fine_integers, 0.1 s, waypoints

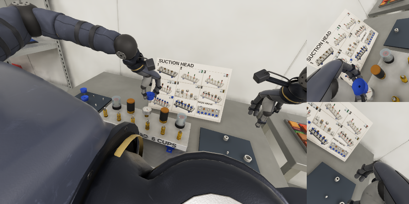R 490 -442 207, 0 0 -100, 100 -2 0, 52, tips 15 13 124, 24 80 126, 6 80 126, -10 40 66, -21 39 60. L 500 -49 191, 0 0 -100, -85 53 1, 30, tips 15 -23 124, 24 -67 125, 6 -68 125, -10 -43 55, -22 -42 51. Base. Camera 20 -189 489, 81 21 -55, 30 -95 8
48999,-44248,20652,22468,21951,10,5176,1535,1306,12432,2368,7982,12571,607,7982,12564,-991,3995,6577,-2149,3922,5991,50029,-4869,19134,15295,-27409,-70,3000,1466,-2262,12410,2373,-6740,12531,623,-6783,12492,-1047,-4268,5540,-2211,-4221,5053,0,0,0

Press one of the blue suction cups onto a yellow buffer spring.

48930,-44257,20720,22546,21911,45,5177,1546,1275,12435,2370,7947,12570,610,7944,12560,-995,3997,6481,-2167,3912,5930,48109,-10067,19067,14508,-27805,-6,1590,1625,-3635,12106,2243,-5928,12333,609,-6151,12314,-1024,-4250,5547,-2147,-4173,5095,5,2,-5
